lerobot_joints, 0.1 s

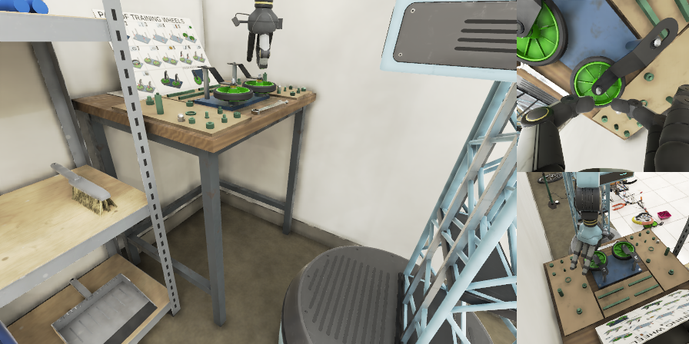R joints 20 33 -6 116 4 29 25, 596 -261 911, 3 -4 -100, 59 -81 5, 25, tips 0 -25 157, 30 123 158, 0 23 160, -30 124 158. Torso joints 524. Base. Camera 149 586 1012, 40 -78 -49, -88 -48 3
{"j1.pos": 20.4, "j2.pos": 33.1, "j3.pos": -6.0, "j4.pos": 115.8, "j5.pos": 4.0, "j6.pos": 28.7, "j7.pos": 24.9, "grip.pos": 16, "thumb_x.pos": 0.0, "thumb_y.pos": -25.2, "thumb_z.pos": 157.5, "index_x.pos": 30.3, "index_y.pos": 123.4, "index_z.pos": 158.3, "middle_x.pos": 0.0, "middle_y.pos": 22.7, "middle_z.pos": 159.9, "ring_x.pos": -30.3, "ring_y.pos": 124.0, "ring_z.pos": 157.7, "t1.pos": 523.9, "forward.pos": 0.0, "left.pos": 0.0, "turn_left.pos": 0.0}

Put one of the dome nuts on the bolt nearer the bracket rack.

{"j1.pos": 27.0, "j2.pos": 33.0, "j3.pos": -2.9, "j4.pos": 115.4, "j5.pos": 1.5, "j6.pos": 28.7, "j7.pos": 13.6, "grip.pos": 17, "thumb_x.pos": 0.0, "thumb_y.pos": -25.9, "thumb_z.pos": 157.5, "index_x.pos": 30.3, "index_y.pos": 124.7, "index_z.pos": 156.4, "middle_x.pos": 0.0, "middle_y.pos": 22.8, "middle_z.pos": 159.8, "ring_x.pos": -30.3, "ring_y.pos": 124.3, "ring_z.pos": 156.6, "t1.pos": 523.9, "forward.pos": 0.0, "left.pos": 0.0, "turn_left.pos": 0.0}
